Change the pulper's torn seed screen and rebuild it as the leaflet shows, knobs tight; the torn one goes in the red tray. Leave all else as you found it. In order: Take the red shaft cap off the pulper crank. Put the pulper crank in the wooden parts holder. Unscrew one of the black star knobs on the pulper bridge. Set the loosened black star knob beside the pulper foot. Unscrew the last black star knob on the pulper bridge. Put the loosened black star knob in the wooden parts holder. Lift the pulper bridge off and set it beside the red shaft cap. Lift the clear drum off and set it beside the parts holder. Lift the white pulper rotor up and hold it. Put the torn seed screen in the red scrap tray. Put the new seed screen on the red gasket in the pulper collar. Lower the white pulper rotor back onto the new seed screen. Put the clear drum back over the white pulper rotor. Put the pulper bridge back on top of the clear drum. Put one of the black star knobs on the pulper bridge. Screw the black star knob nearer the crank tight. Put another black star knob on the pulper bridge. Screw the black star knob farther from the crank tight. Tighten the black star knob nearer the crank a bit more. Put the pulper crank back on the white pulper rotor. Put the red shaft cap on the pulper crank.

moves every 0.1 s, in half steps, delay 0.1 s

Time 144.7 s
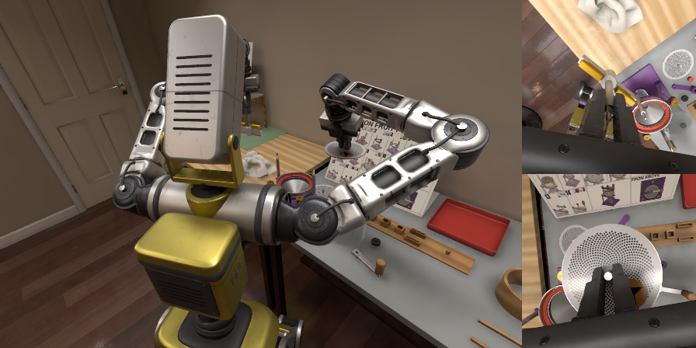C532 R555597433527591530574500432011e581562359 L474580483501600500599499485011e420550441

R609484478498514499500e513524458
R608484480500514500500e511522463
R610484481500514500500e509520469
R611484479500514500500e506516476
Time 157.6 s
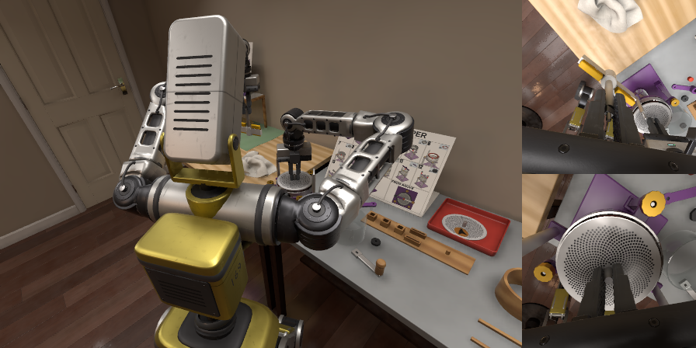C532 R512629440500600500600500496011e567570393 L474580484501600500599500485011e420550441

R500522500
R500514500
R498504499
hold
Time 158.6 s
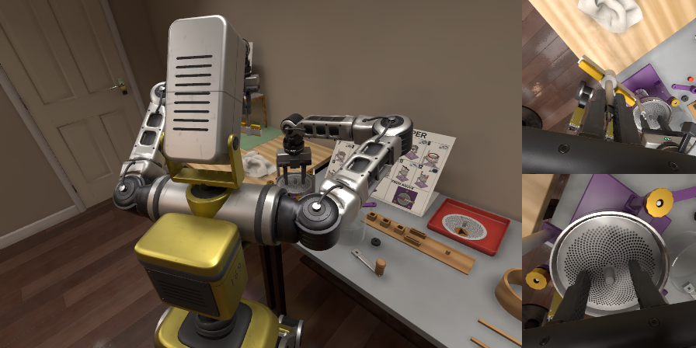C532 R512633440500600500600500495048e567572394 L473580483501600500599500485011e420550441

hold
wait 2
R500466500
R500432500
R500412500
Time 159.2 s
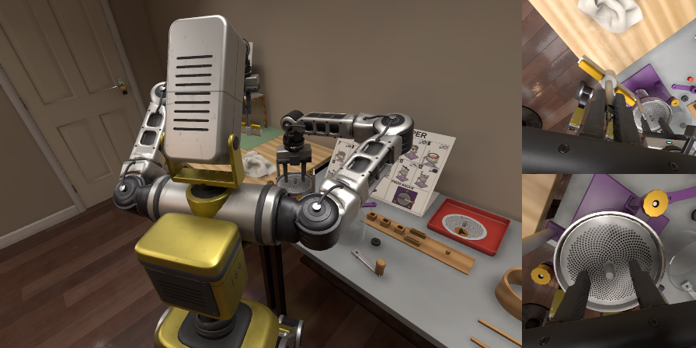C532 R512628440500600500600500495048e567571393 L474580484500600500599500485011e420550441

R501410498e489456489
R506410496500508500500
R519416491500520500500
R545444475498548499500
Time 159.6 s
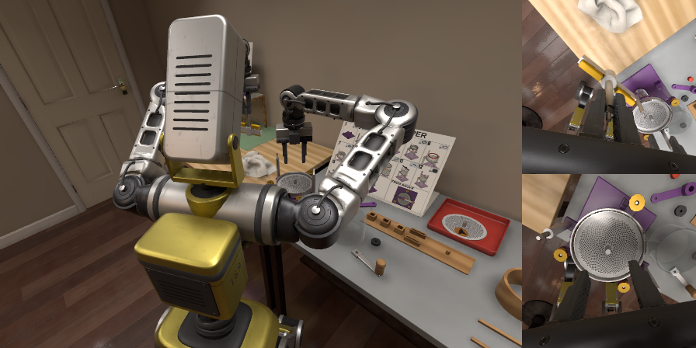C532 R513609439500600501600500491048e566562391 L473580483501600500599500485011e420550441

R567476463498574499500
R579494457500588500500e544498430
R579502457500590500500e542502426 L504500495
R566520460500588500500e538512436 L522498474500504500500
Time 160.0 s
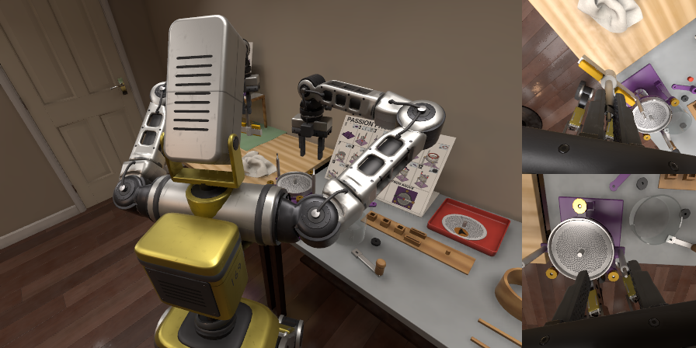C532 R527604432500600500580500440048e572560379 L474580483501600500599499485011e420550441

R554542468498588499500e532520448 L543498453500506500500
R545562475498588499500e528526460 L559498436500508500500
R539572479500588500500e524528464 L566500426500510500500
R534578480500588500500e522530468 L570498421500512500500
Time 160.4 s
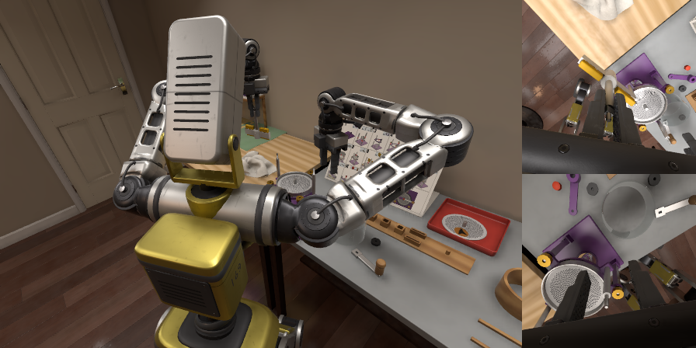C532 R538614425500600500527500404048e580564367 L483580473500600500598500480011e423549439

R534580482500590500500e519530471 L569498423500510500500
R534582482500590500500 L569500423498510499500
R534580482500588500500 L568504424498510499500
R532580481500588500500 L568508426500510500500
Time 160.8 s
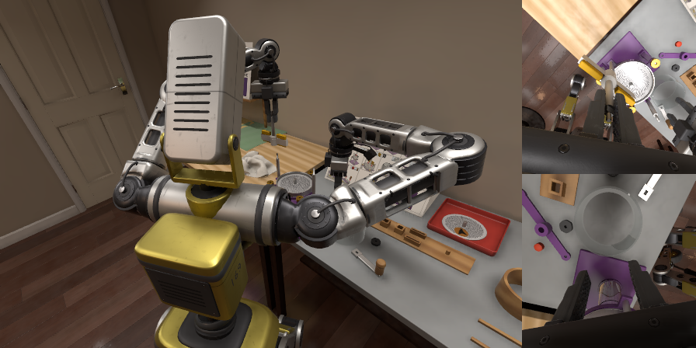C532 R545629422500600500469500405048e584570361 L496581458500600500596500474011e431546435

R531580483501586498500 L562512430500510500500
R528570484501576498500e508522482 L550514443500508500500
R522556488500562500500 L537514459500506500500
R514530493500536500500 L520508478
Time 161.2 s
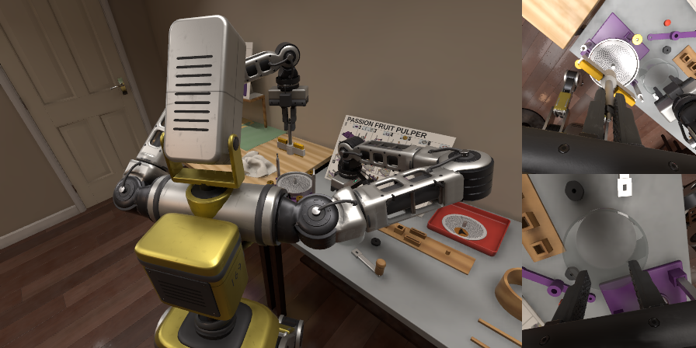C532 R552647417500600500416500445048e586577356 L511583442500600500594500466011e441547430

R505510498
hold
hold
R500500500500500500500 L500524500
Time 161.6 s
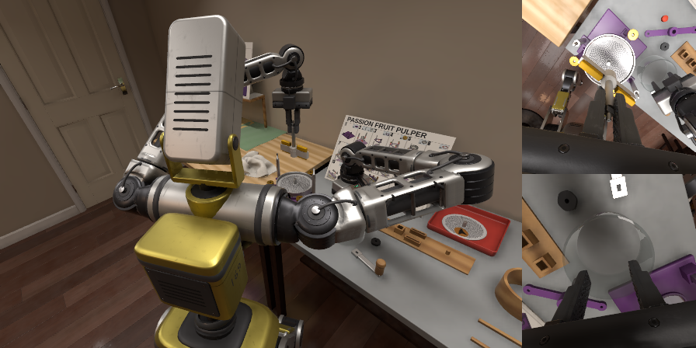C532 R553650417500600500411500454048e587579355 L512584440500600500594500466011e443547429

L500550500e488508514
L500568500
L498574499
L498570499
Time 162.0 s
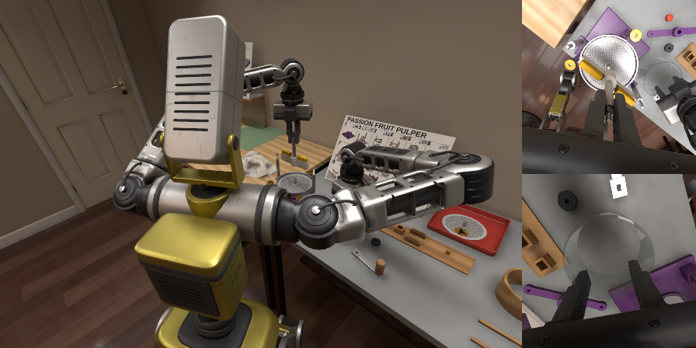C532 R553650417500600500411500454048e587579355 L512595440500600500594500466011e441549432

L500560500
L500544500
L500530500
L500522500
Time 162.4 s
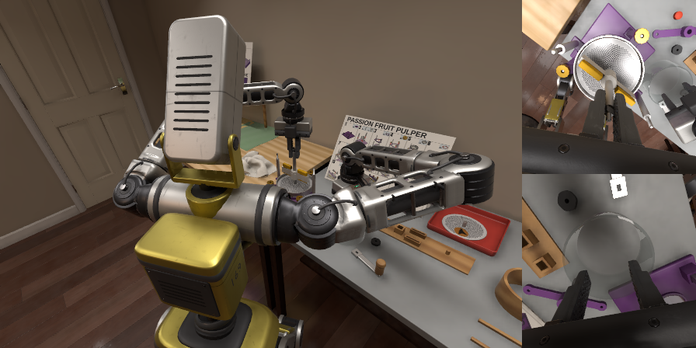C532 R553650417500600500411500454048e587579355 L512607440500600500594500466011e440554436

L500520500
L500520500
L500520500
hold
